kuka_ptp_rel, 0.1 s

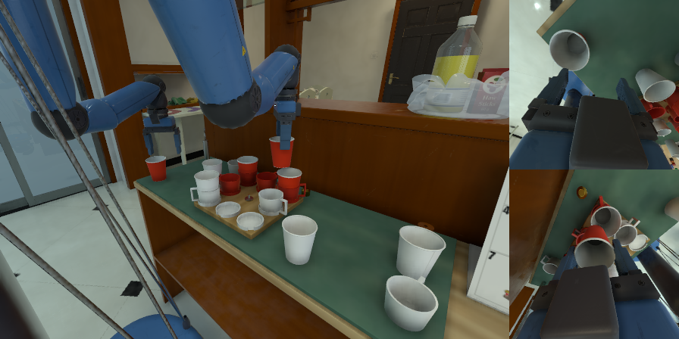R joints -19 24 85 0 -109 64, 547 -53 204, 0 0 -100, -71 -71 0, 66. L joints 26 -5 111 0 -106 20, 370 355 138, 0 0 -100, 71 -70 1, 92. Torso joints 711. Base. Camera -3 -444 393, 68 63 -38, 67 -74 -2

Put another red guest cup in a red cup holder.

R: PTP_REL {A1 -0.22, A2 0.05, A3 -0.02, A4 -0.01, A5 -0.03, A6 0.22}
R: GRIP(65.7)
L: PTP_REL {A1 0.41, A2 0.05, A3 -0.08, A4 0.01, A5 0.03, A6 -0.41}
